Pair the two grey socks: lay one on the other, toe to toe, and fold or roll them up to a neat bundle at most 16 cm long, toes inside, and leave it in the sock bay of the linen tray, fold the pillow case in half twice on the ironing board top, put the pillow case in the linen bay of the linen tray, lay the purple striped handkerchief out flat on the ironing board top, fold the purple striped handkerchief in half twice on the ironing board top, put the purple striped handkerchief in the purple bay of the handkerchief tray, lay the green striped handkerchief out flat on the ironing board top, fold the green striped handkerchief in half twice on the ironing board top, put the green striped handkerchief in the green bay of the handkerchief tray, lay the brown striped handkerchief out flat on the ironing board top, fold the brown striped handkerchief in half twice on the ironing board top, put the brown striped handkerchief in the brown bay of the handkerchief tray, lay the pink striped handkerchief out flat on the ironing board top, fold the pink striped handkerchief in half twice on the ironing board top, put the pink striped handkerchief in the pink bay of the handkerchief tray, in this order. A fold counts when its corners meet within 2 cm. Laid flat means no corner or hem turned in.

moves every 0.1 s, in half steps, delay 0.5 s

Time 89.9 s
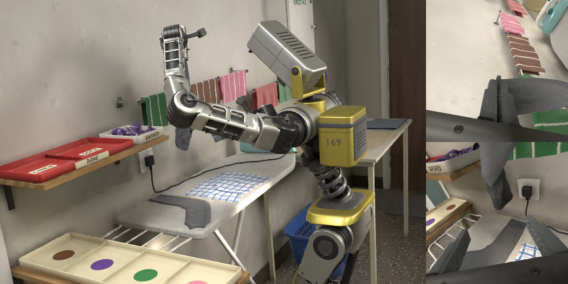C514 R489601683405528489488500599083e566617749 L472520686507526596498596474003e473555582

hold
hold
hold
hold
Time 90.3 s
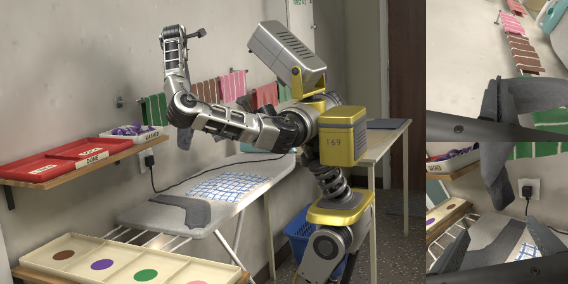C514 R489600683405528489488499599083e566617749 L472520686507526596498596474003e473555582

hold
hold
hold
hold
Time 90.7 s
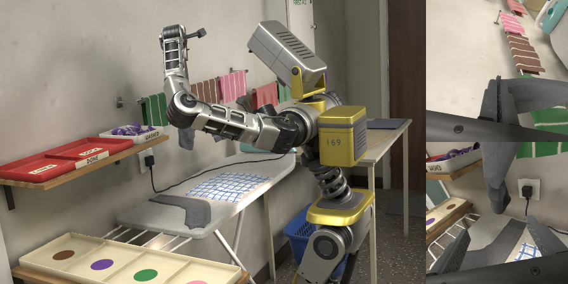C514 R489600683405528489488499599083e566617749 L472520686507526596498596474003e473555582

hold
hold
hold
hold
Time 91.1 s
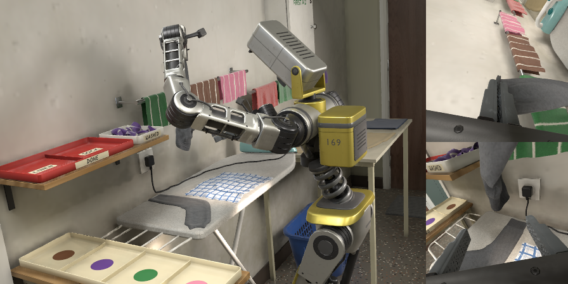C514 R489600683405528489488499599083e566617749 L472520686507526596498596474003e473555582

hold
hold
hold
hold
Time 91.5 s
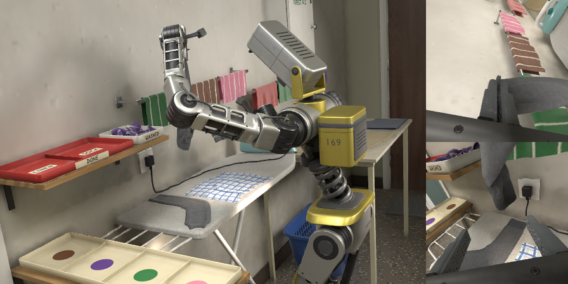C514 R489600683405528489488499599083e566617749 L472520686507526596498596474003e473555582

hold
hold
hold
hold
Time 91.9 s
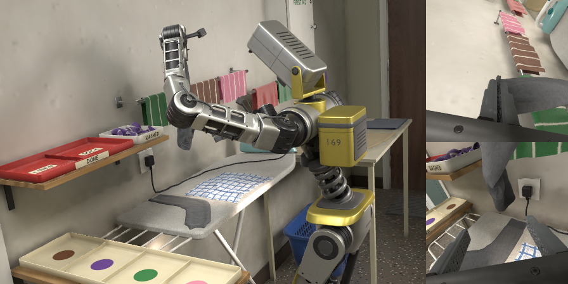C514 R489600683405528489488499599083e566617749 L472520686507526596498596474003e473555582

R489500502499502498504
R476500503500502497507
R462502502500502494500e475484493
R452502500501502492504
